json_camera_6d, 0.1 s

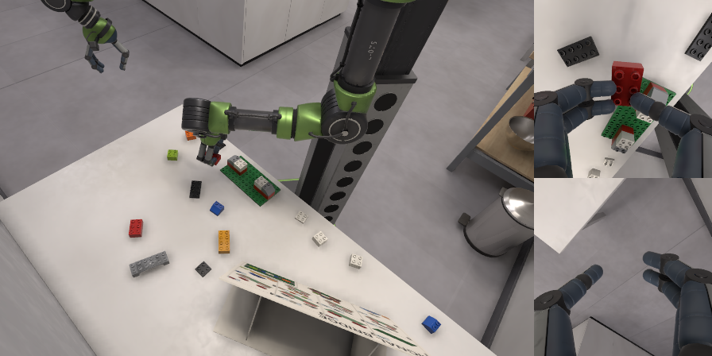R -499 -359 1036, -10 59 80, -98 9 -18, 46, tips 0 -33 146, 12 31 146, -12 31 146. L -165 -65 1000, -12 60 79, 40 -70 59, 15, tips 0 16 129, 12 -15 131, -12 -15 131. Base. Camera 1629, 11 -60 -80
{"right": {"position": [-0.499, -0.359, 1.036], "rotation": [0.176, 0.802, -0.571, -0.980, 0.085, -0.182], "gripper": 0.046, "thumb": [0.000, -0.033, 0.146], "index": [0.012, 0.031, 0.146], "middle": [-0.012, 0.031, 0.146]}, "left": {"position": [-0.165, -0.065, 1.000], "rotation": [-0.910, -0.384, 0.157, 0.398, -0.703, 0.589], "gripper": 0.015, "thumb": [0.000, 0.016, 0.129], "index": [0.012, -0.015, 0.131], "middle": [-0.012, -0.015, 0.131]}, "base": [0.000, 0.000, 0.000]}

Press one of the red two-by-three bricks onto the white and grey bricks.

{"right": {"position": [-0.499, -0.359, 1.036], "rotation": [0.176, 0.802, -0.571, -0.979, 0.084, -0.183], "gripper": 0.046, "thumb": [0.000, -0.033, 0.145], "index": [0.012, 0.030, 0.146], "middle": [-0.012, 0.030, 0.146]}, "left": {"position": [-0.102, -0.069, 1.021], "rotation": [-0.776, -0.552, 0.304, 0.621, -0.586, 0.521], "gripper": 0.000, "thumb": [0.000, 0.007, 0.124], "index": [0.012, -0.008, 0.128], "middle": [-0.012, -0.008, 0.128]}, "base": [0.000, 0.000, 0.000]}
